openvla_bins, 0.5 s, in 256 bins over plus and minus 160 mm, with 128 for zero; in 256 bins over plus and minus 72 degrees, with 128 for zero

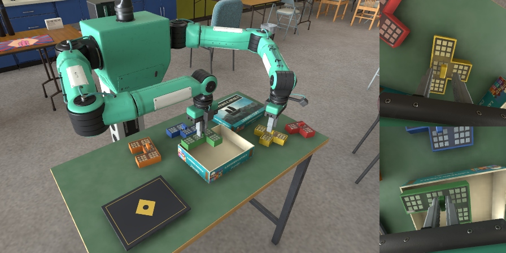R 46 21 970, 0 81 59, 79 -36 49, 11. L 341 0 1059, 0 81 59, -61 46 -64, 36. Base. Camera 681, 0 -81 -59

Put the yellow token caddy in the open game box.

119 139 138 128 128 128 0 128 140 136 128 127 128 0 128 128 128
